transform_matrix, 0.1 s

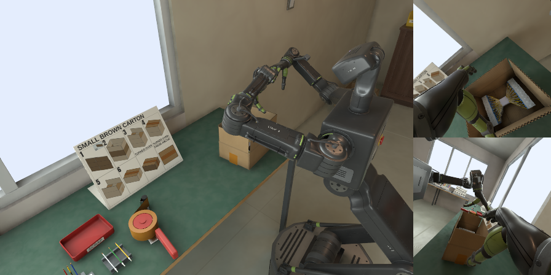R 455 -276 273, -17 63 -76, 19 78 60, 96, tips 15 -12 123, 21 106 124, 4 106 126, -13 107 122, -28 101 104. L 474 -25 241, -8 0 -100, -100 6 8, 96, tips 15 37 105, 21 -130 107, 4 -132 107, -13 -130 104, -31 -125 83. Base. Camera -120 1002 942, 52 -62 -58, -79 -61 -6
right matrix: -0.967 0.191 -0.167 0.455 0.045 0.777 0.628 -0.276 0.250 0.600 -0.760 0.273; gripper: 0.096; thumb: 0.015 -0.012 0.123; index: 0.021 0.106 0.124; middle: 0.004 0.106 0.126; ring: -0.013 0.107 0.122; little: -0.028 0.101 0.104
left matrix: -0.058 -0.995 -0.080 0.474 -0.998 0.058 0.001 -0.025 0.004 0.080 -0.997 0.241; gripper: 0.096; thumb: 0.015 0.037 0.105; index: 0.021 -0.130 0.107; middle: 0.004 -0.132 0.107; ring: -0.013 -0.130 0.104; little: -0.031 -0.125 0.083
base: 0.000 0.000 0.000

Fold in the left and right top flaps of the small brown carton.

right matrix: -0.922 0.372 -0.108 0.455 0.236 0.759 0.607 -0.265 0.308 0.534 -0.787 0.261; ring: -0.012 0.106 0.122; little: -0.028 0.103 0.102
left matrix: -0.257 -0.965 -0.048 0.472 -0.966 0.258 -0.020 0.004 0.032 0.041 -0.999 0.251; thumb: 0.015 0.036 0.106; middle: 0.004 -0.131 0.108; ring: -0.012 -0.130 0.104; little: -0.030 -0.124 0.084
